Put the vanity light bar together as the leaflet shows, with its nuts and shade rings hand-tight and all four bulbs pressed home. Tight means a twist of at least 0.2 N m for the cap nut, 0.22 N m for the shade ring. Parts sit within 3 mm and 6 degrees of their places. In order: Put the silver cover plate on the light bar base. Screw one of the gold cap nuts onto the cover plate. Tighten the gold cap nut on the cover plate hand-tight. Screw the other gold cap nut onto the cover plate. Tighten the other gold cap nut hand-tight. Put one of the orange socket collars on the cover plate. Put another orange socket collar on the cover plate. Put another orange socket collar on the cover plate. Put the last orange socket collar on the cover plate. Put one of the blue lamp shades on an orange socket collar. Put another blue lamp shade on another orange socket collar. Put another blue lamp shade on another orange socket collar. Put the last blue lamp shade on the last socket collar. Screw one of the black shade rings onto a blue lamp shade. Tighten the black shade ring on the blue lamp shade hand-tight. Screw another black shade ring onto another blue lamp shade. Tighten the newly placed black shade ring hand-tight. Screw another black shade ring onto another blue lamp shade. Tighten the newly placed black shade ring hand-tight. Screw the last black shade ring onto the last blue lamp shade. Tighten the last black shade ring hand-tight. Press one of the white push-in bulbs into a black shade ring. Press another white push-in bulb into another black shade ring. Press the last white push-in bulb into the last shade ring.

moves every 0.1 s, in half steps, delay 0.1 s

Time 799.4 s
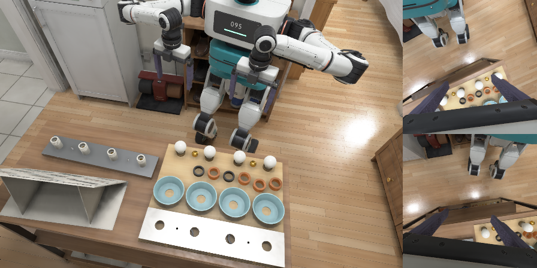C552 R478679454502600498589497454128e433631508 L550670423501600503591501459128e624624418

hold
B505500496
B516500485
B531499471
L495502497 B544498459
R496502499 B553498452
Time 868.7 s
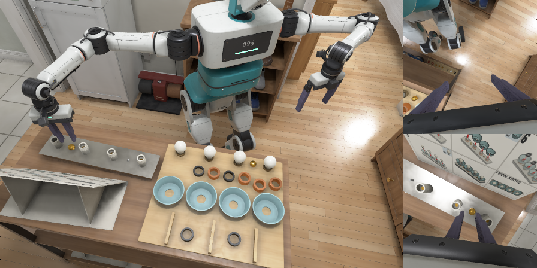C552 R381708403497600500401497484034e408641472 L624695443498600503591501542128e674634501

R592482497502478499500e501498519
R602496496501474498500e502498517
R609502495501472498500e501502511
R612502492501472498500e501506498
R610502491501472498500
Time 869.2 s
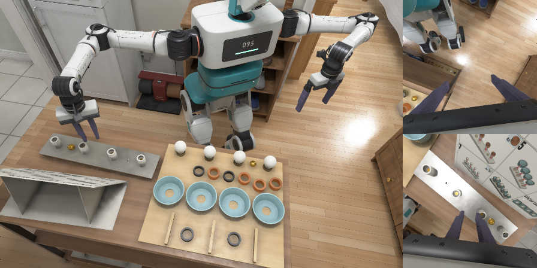C552 R409706402496600500408496461034e408641475 L624694443498600503591501542128e674634501

R610502489501472498505
R612504490501472498500
R610504491501474498504e497502462
R607504493501474498500e499504454
R607502493501472498500e500502446
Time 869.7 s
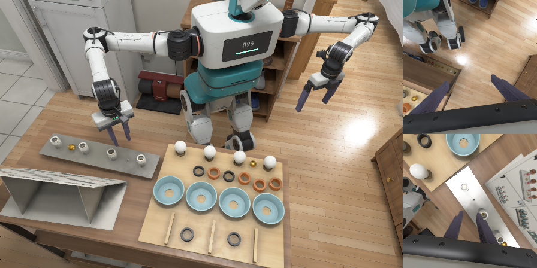C552 R438707400496600499421496439039e408640467 L624695443498600503591501542128e674634501

R609502493501472498500e502500436
R609502495501472498500
R607502495501472498503
R607502495501474498505
R607502495501474498500
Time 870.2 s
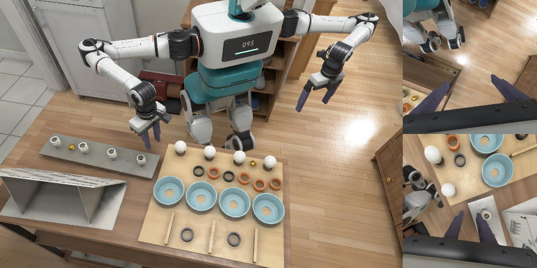C552 R468707398497600498440497420038e410639445 L624695443498600503591501542128e674634501

R607502495501472498507
R605502494501472498500
R605502494501474498500
R605502494501474498500e566494406 Le500502500
R604504496499472498500e574490414
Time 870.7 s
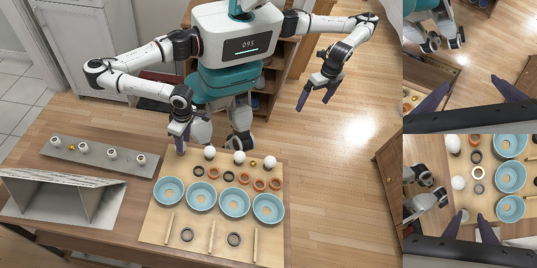C552 R494708397497600498461497408045e421640422 L624695443498600503591501542128e674634501

R604504496499472498500
R606504497501474498500
R607502495501474498500
R607502493499472498500
R608502491499472498500
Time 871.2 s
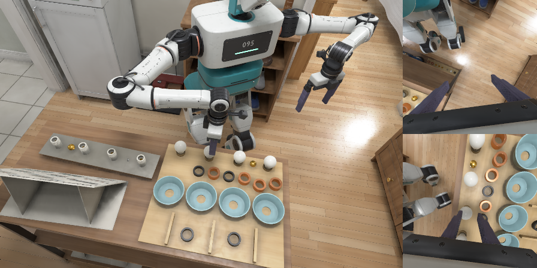C552 R526709396498600498489497401045e452639396 L624695443498600503591501542128e674634501

R606504490500474500500
R605508492500474500500
R605510492499472498500e601500479
R597510492499474498500e592498489
R585508491499478498500
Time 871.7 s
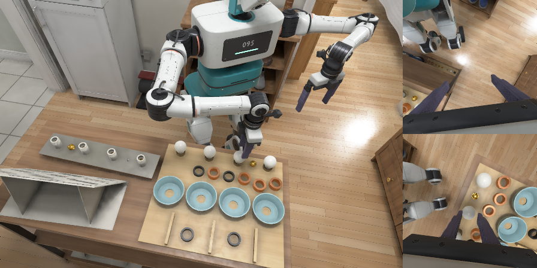C552 R554711393499600498514498401045e481639388 L624695443498600503591501542128e674634501

R557512494499486498500
R530514497499492498500
R511508497
hold
hold
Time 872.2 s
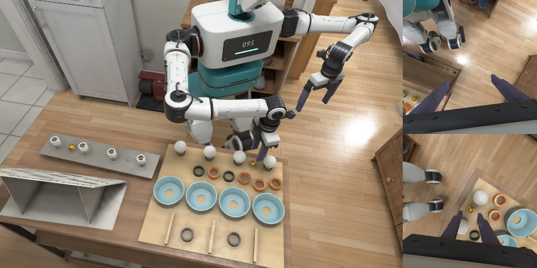C552 R563713393500600497522497403045e489641388 L624695443498600503591501542128e674634501

hold
hold
R499518498
R500540494
R500560494
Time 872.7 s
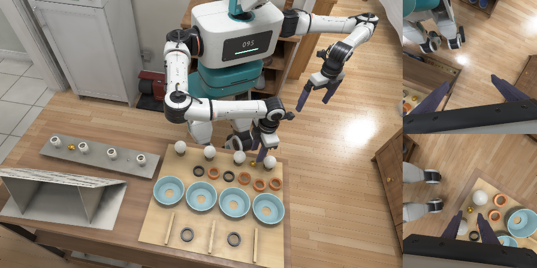C552 R563718392500600497522497402045e489643388 L624695443498600503591501542128e674634501

R499568496
R498558499
R499540502
R499524502
R500514500500500500460
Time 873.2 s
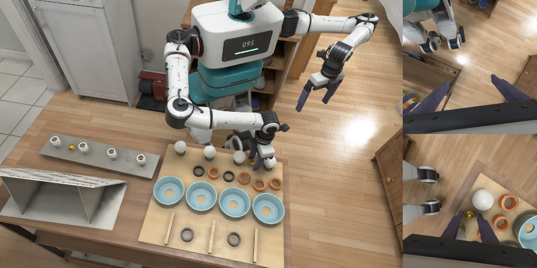C552 R563731392500600497522497402045e489650389 L624695443498600503591501542128e674634501

R501508498500500500460
R500504500500500500460
hold
R500500500500500500476
hold
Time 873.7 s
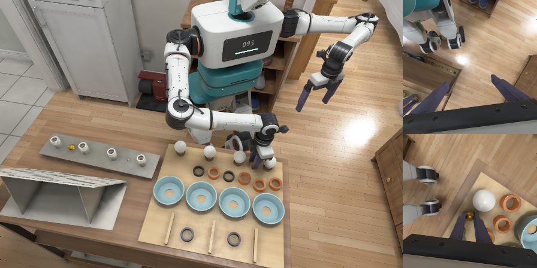C552 R563732391500600497522497402023e489650389 L624695443498600503591501542128e674634501

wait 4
R498476499
R498448499
R496420501
R494406500500498500500
R483406502502494501500
